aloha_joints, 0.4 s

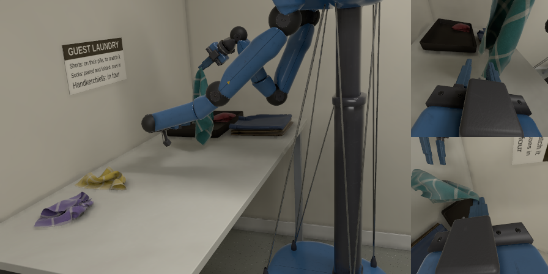R joints -33 18 138 -27 -106 -77, 520 -46 384, 81 0 -59, 59 0 81, 2. L joints 5 40 36 74 -104 -108, 588 56 154, -21 -96 -21, -98 21 0, 36. Torso joints 728. Base. Camera -262 1768 601, 39 -88 -27, -92 -38 -8
[0.096, 0.691, 0.625, 1.284, -1.811, -1.891, 0.38, -0.574, 0.320, 2.413, -0.469, -1.843, -1.347, 0.02, 0.728, 0.000, 0.000, 0.000]

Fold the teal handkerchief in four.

[0.096, 0.691, 0.625, 1.284, -1.811, -1.891, 0.38, -0.575, 0.320, 2.413, -0.469, -1.842, -1.347, 0.00, 0.728, 0.000, 0.000, 0.000]
